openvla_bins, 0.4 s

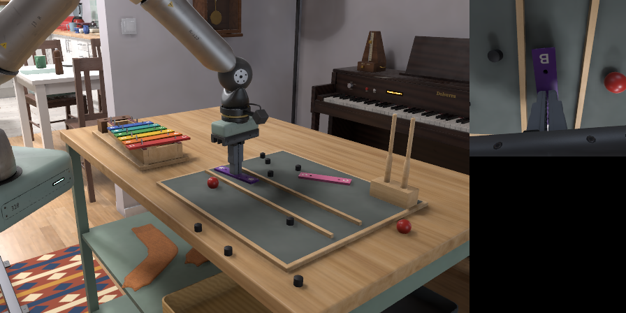R 2 29 1021, 1 94 33, -72 23 -65, 2. Base. Camera 1186, 0 -95 -32

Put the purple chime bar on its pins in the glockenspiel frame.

129 117 118 126 127 129 88 128 128 128
